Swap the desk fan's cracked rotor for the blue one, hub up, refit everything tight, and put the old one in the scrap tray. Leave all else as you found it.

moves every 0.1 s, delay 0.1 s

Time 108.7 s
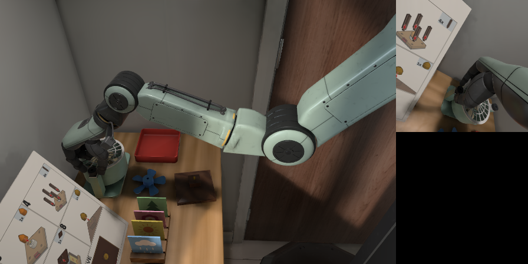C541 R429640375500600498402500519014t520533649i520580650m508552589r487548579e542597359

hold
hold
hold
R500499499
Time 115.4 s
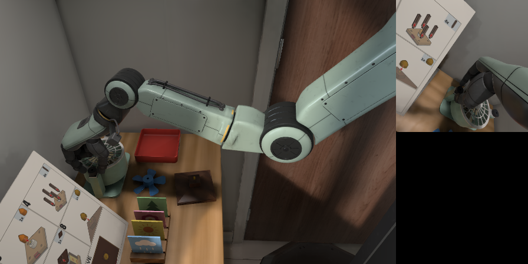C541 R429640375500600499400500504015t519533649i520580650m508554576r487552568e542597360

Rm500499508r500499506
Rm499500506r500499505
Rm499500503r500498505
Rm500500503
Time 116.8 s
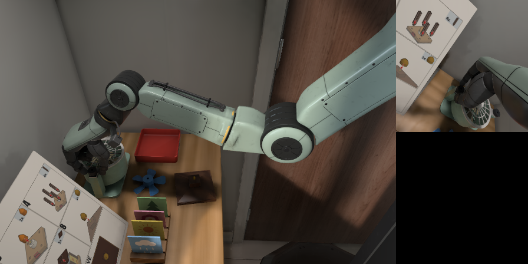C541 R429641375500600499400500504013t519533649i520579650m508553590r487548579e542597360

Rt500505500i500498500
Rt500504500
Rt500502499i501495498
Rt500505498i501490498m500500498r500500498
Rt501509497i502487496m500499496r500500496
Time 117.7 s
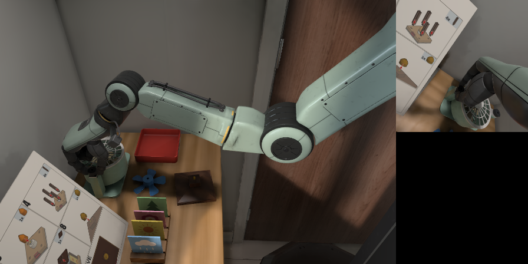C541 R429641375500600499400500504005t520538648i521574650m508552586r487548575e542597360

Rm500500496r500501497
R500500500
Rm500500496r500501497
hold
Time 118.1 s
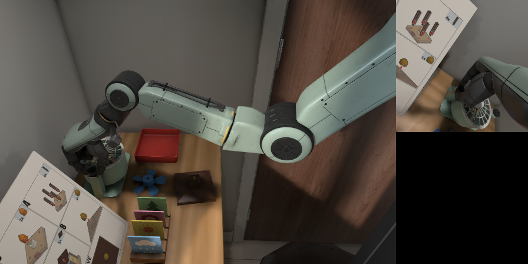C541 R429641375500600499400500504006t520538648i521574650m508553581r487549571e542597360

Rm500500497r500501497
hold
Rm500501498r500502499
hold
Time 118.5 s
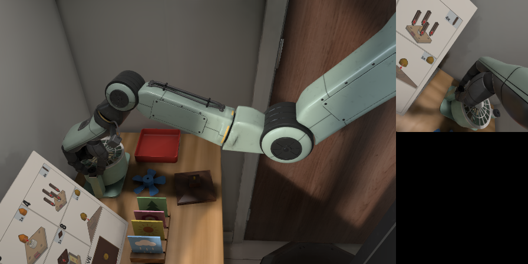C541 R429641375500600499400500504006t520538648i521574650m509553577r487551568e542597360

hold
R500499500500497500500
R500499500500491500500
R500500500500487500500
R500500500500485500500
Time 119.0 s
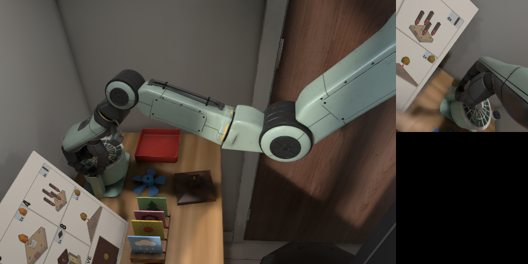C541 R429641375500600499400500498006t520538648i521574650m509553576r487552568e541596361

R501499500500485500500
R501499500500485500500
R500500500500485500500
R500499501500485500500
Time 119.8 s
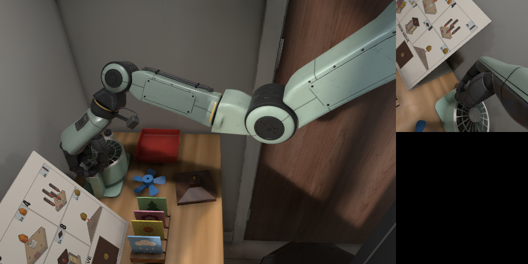C541 R429641376501600499412500453006t520538648i521573650m509553576r487552568e534590368

R500500500500486499500
R500500500500486499500
R501500500500487500500
R501500500500488500500t497509497m500501500
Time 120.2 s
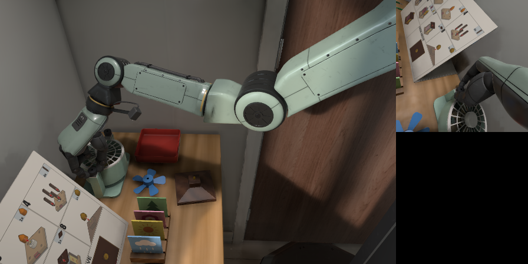C541 R429641376501600500424501435006t523538648i521574650m509553576r487552568e529584371

R500499500500491500500
hold
Rt497507498i502490497
Rt498508498
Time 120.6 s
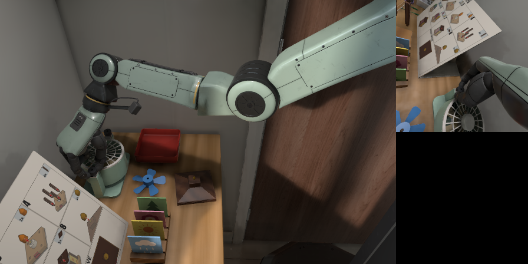C541 R429641376501600500433501426007t521538648i521574650m509554576r487552568e526580373

R500500500t498507499i501491498
Rt500503499i500496499
Rt501500500i499500500
Rt501499500i500501500
hold
Rt500499500i500501500
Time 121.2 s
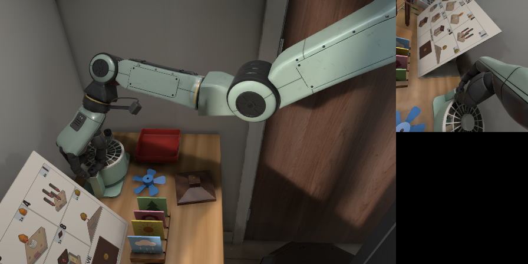C541 R429641376501600500433501426009t521537648i521575650m509554576r487552568e526580373

Rt500497500i500502500
Ri500502499
hold
Rt500498500
Rt500498500
hold
Rt500498500
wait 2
R500500500
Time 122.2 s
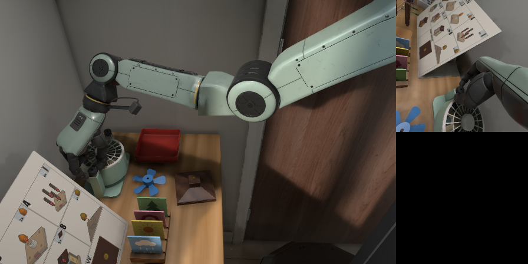C541 R429641376501600500433501426013t520534648i521577649m509554576r487552568e526580373

R500499501
hold
Rt500501500i499501500m500499502r500499502
Rm500499506r500498506
Ri500501501m500499505r500497508
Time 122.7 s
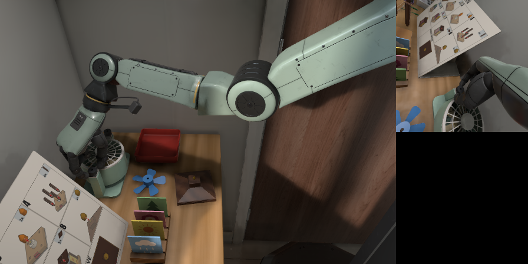C541 R429641376501600500433501426013t520533648i520578649m509554577r487551569e526580373

R500500499500502500500t499500501m499499509r500498508
R500500499500507500500
R501500500500512500500m500501504r500500503
R500500500500514500500m500500503
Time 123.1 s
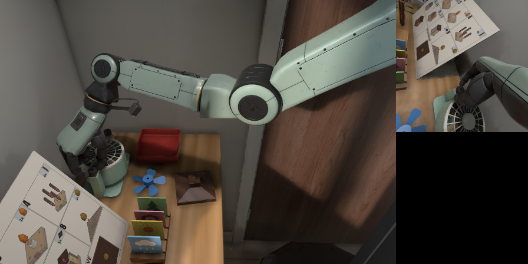C541 R429641376501600500427501431013t519534649i521579650m508552586r487549578e527582372

R500500499500514500500m500500503r500500501
R500500500500514500500
R500500500500514500500r500500501
R500500499500516500500
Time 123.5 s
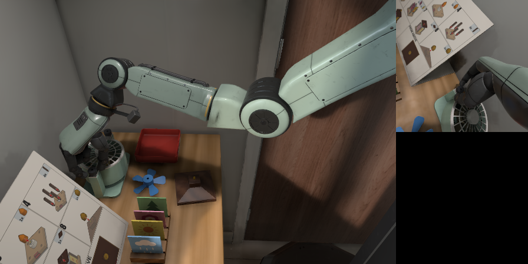C541 R429641376502600499414501449013t519534649i521579650m508552589r487549579e532588369

R500500499501519500500
R501500500501521500500
R501500499500521501500
R500500499500520501500
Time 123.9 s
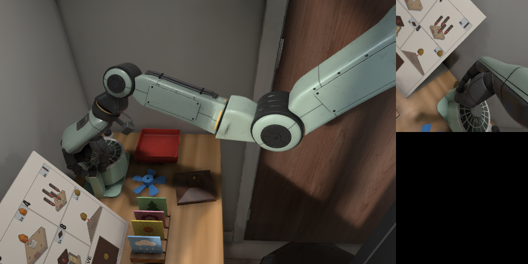C541 R429641375501600499403501477013t519534649i521579650m508552589r487549580e538593365

R500500500500518500500
R499500500501517500500
R500501500501517500500
R500500500500516500500
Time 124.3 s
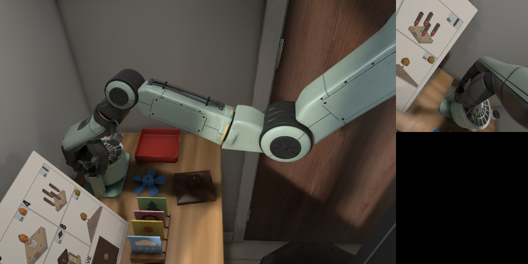C541 R429641375501600499400501505013t519534649i521579650m508552589r487549580e541596360

R500500500500516500500
R500500500501517500500
R500500499501517500500
R500500499500517500500
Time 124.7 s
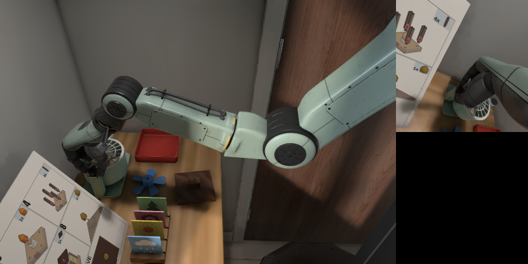C541 R429641375500600499405500531013t519534649i521579650m508552589r487549580e542597357

R500500499500516500500
R500500500501517500500
R500500500501519500500
R500500500500520499500
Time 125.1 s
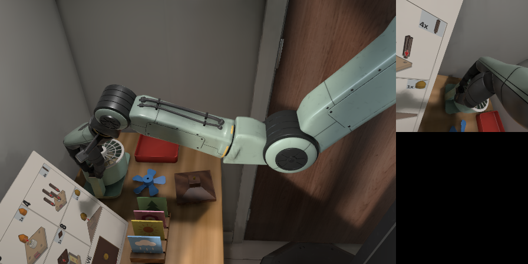C541 R429641375499600499416500555013t519534649i521579650m508552589r487549580e541597354

R500500500500521499500
R500500500500521500500
R500500500500520500500
R500500500501520500500
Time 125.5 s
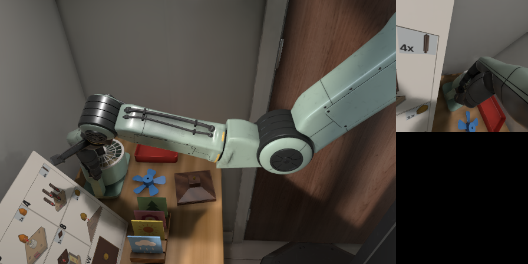C541 R429641375499600498438501578013t519534649i521579650m508552589r487549580e537594351

R500500500501520499500
R500500500500519499500
R500501500500517500500
R500501500500510500500i499501500
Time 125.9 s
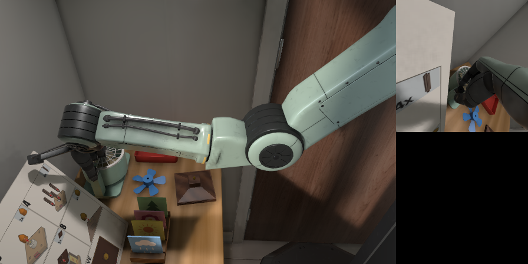C541 R428641375499600499464501593013t519534649i521578650m508552589r487549580e530589348

hold
R501500500
hold
hold
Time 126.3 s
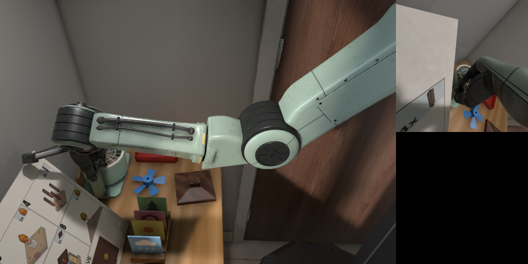C541 R429641375499600499469500595013t519534649i520579650m508552589r487549580e528587347

Ri499501499
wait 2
R500500500i500500501
hold
Rt500503500
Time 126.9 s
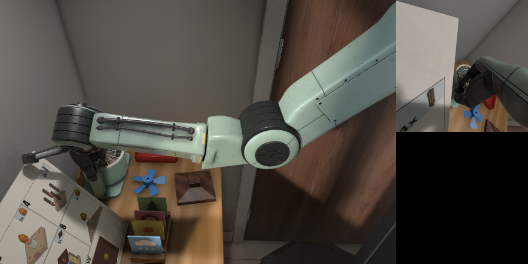C541 R428641375499600499469501595013t519534649i520579650m508552589r487549580e528587347

Rt500506500i500497500
Ri501494500
Rt500502500i501493500
Rt500500499i501493500
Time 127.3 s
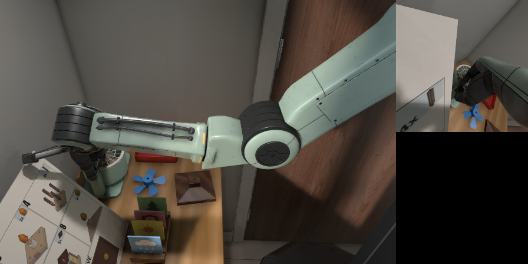C541 R429640375499600499469500595008t519537649i521576651m508552589r487549580e528587347

Rt500505498i500495498r500500499
Rt501510498i501492497m500500497r500500497
Rt501513497i502489496m500500496r500500496
R500500500
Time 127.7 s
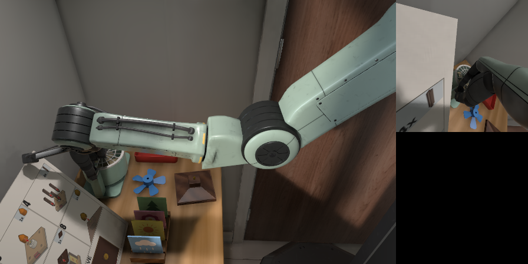C541 R428641375499600499469500595007t519537649i521575650m508553588r487549578e528587347

Rm500500496r500500497
Rm500500496r500500497
Ri501490497m500500496r500500497
Rm500500496r500501497
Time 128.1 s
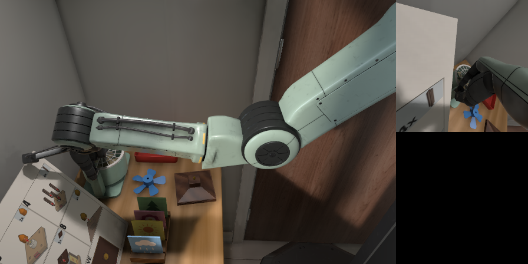C541 R429641375499600499469501595007t520538649i521575650m508553583r487549574e528587347

R500500500m500500496r500501497
hold
Rm500500497r500501497
hold
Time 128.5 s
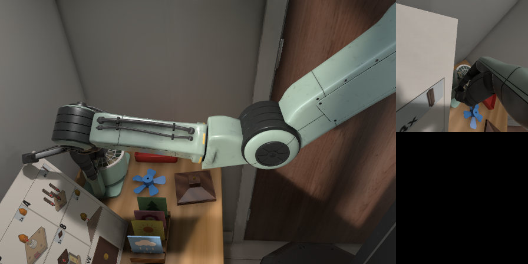C541 R429641375499600499469501595007t519538649i521575650m508553578r487550570e528587347

Rm500501498r500501498
hold
hold
R500500500500498500500
R500500500500491500500
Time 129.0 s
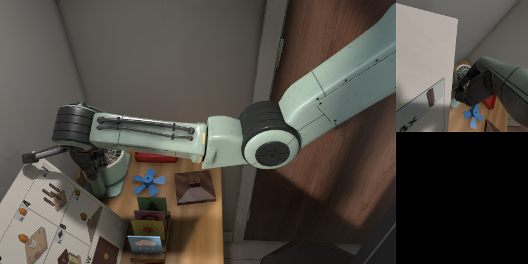C541 R429641375499600499469501595007t519538649i521575650m508554576r487551568e528587347

R500500500500483500500
R500500500500480500500
R500500501500480500500
R500500501500480500500
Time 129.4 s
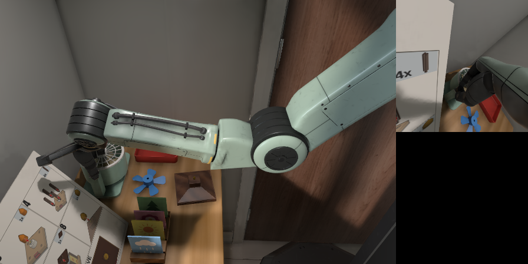C541 R429641375499600499446500584007t519538649i521575650m508554576r487551568e533591349

R500500500500480500500
R500500500500480500500
R501500501500480500500
R501500500499480501500
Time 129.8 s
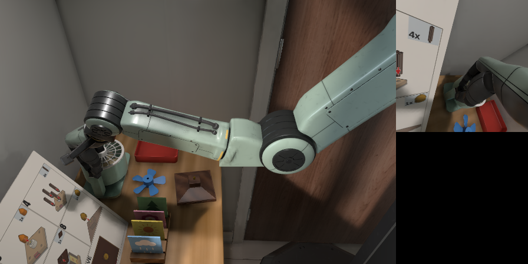C541 R429641375500600499423501564007t519538649i521575650m508554576r487551568e539595352

R500500500499481501500
R500500500500481500500
R500500501500482500500
R500500500499484500500
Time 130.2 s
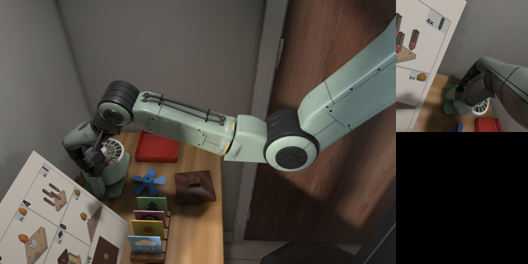C541 R429641375500600500408500538007t520538649i521575650m508554576r487551568e542597355

R500500500499484500500
R500500500500484500500
R501500501500484500500
R500500501500484500500
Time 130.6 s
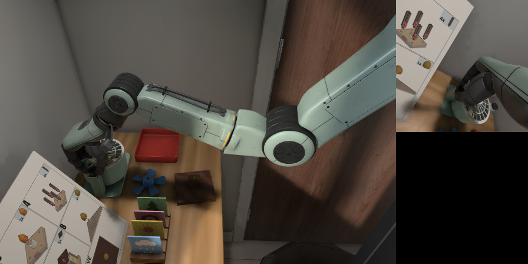C541 R429641375500600500401501514007t519538649i521575650m508554576r487551568e542597358

R500500500499483500500
R501500500499482500500
R500500501500481500500
R500500501500481499500
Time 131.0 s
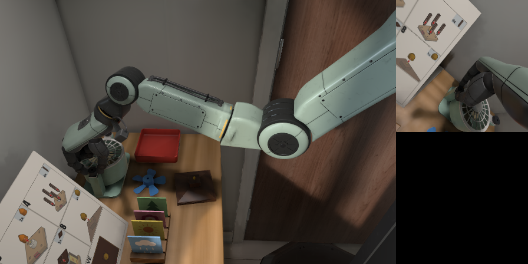C541 R430641376500600500401500487007t519538649i521575650m508554576r487551568e541596362

R500500500500481499500
R500500500499481500500
R500500500499483500500
R500499500500485500500
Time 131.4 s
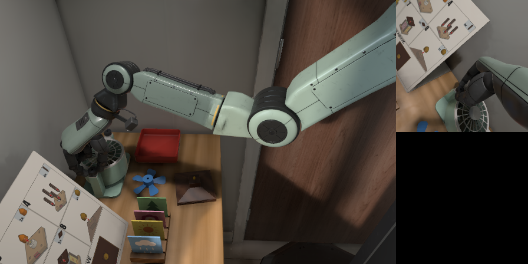C541 R430641376501600500409501458007t520538649i521575650m508554576r487551568e536591366

R500499500500485500500
R500500500500485500500
R500500501500485499500
R500500500499485499500
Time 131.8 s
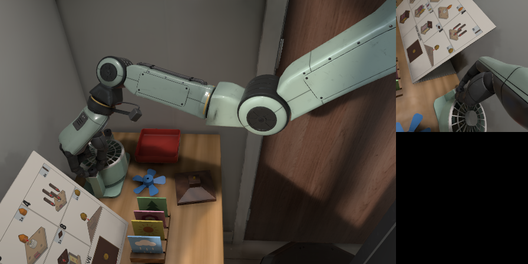C541 R429641376501600501421501438007t520538649i521575650m508554576r487551568e531586370

R500500500499486500500
R500499500500491500500
hold
hold
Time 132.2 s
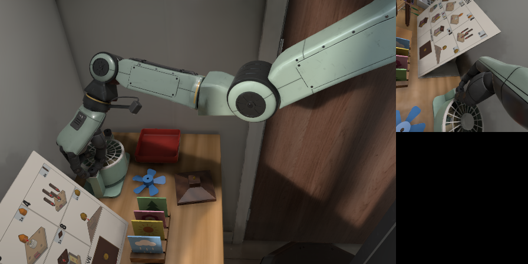C541 R429640376501600500433501426007t520538649i521575650m508554576r487551568e526580373

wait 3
R500499500
hold
R500498500
hold
R500500500
hold
hold
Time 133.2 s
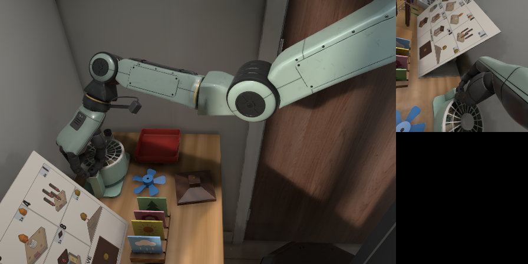C541 R429640376501600500433501426007t520538649i521575650m508554576r487551568e526580373

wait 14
Rt500507498i501493498
Rt500502500i500498500
Rt500499500i500501500
hold
Rt500499500i500501500
Ri500501500
Rt500497500i499503500
hold
Ri500501500m500500502r500499502
Rm500501505r500498506
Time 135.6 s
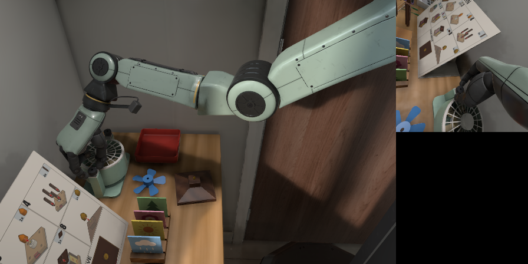C541 R429640376501600500433501426013t519534649i520579651m508554576r487551568e526580373

Rm500499505r500499506
Rm500499508r500499507
Rm500499507r500499506
Rm500501504
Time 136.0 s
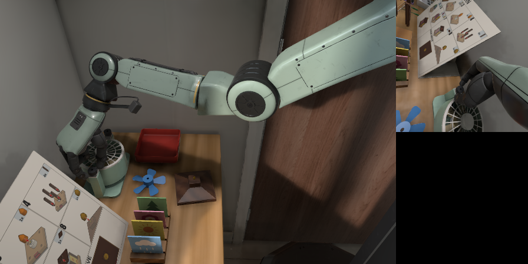C541 R429640376501600500433501426013t519534649i521580651m508553582r487549575e526580373

Rm500500503
Rr500500501
R500500500500502500500
R500500500500507500500m499500502
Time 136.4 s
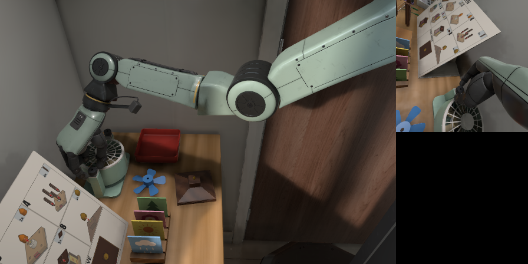C541 R429640376501600500432501426013t519534649i521579651m508553588r487548579e526580373

R500500500500512500500
R500500500500514500500m500500501
R500500499500515500500
R500500499500515500500
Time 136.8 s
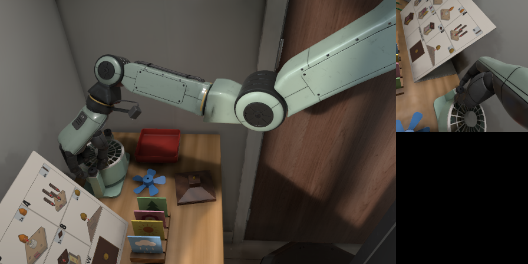C541 R429640376502600500420501440013t519534649i521579651m508552589r487548579e530585371

R500500499500514501500
R500500500500516501500
R500500500501519500500
R500500500501521500500
